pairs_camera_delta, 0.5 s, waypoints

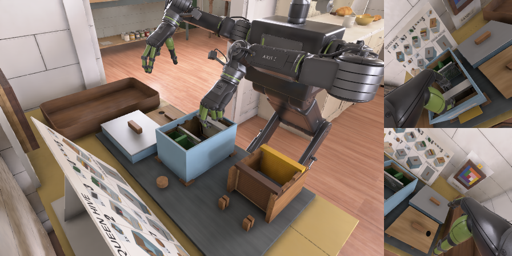R -106 -223 858, 0 82 57, -75 38 -54, 96, tips 15 -12 123, 23 106 124, 6 106 125, -10 40 66, -21 39 60. L 63 -23 772, 3 78 63, 74 -44 51, 21, tips 15 -30 124, 23 -66 127, 7 -66 126, -11 -43 56, -22 -42 51. Base. Camera 549, 0 -82 -57

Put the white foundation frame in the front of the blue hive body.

R: position x=+0 y=+0 z=+0 thumb thumb_x=+0 thumb_y=+0 thumb_z=+0 index index_x=+0 index_y=+0 index_z=+0 ring ring_x=+0 ring_y=+0 ring_z=+0 little little_x=+0 little_y=+0 little_z=+0 | L: position x=+2 y=-10 z=-10 grip=+11 thumb thumb_x=-1 thumb_y=+11 thumb_z=+1 index index_x=+0 index_y=+0 index_z=+0 middle middle_x=+0 middle_y=+0 middle_z=+0 ring ring_x=+0 ring_y=+0 ring_z=+0 little little_x=+0 little_y=+0 little_z=+0 | base forward=+0 left=+0 turn_left=+0.0
